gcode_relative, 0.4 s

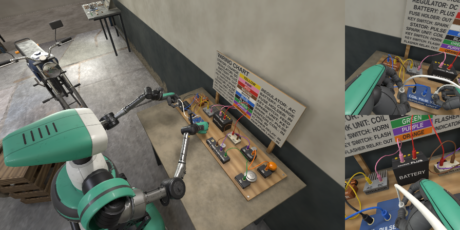R 738 8 56, 40 61 -68, 80 -59 -6, 1, tips 18 35 106, 18 58 108, 7 43 66, -9 40 58, -21 40 53. L 668 150 170, 22 -66 -72, -95 -32 0, 0, tips 19 -35 105, 19 -55 107, 7 -45 63, -10 -43 56, -22 -41 51. Base. Camera 159 -554 984, 38 59 -72, 79 -61 -8

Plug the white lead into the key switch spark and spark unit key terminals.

T1 G91 G1 X-1.9 Y0.6 Z-5.5 A-1.4 B1.1 C0.2 S0.0
T1 M100 (middle) 0.0 1.0 -1.5
T1 M100 (ring) -0.9 1.7 -1.5
T1 M100 (little) -0.3 1.0 -1.5
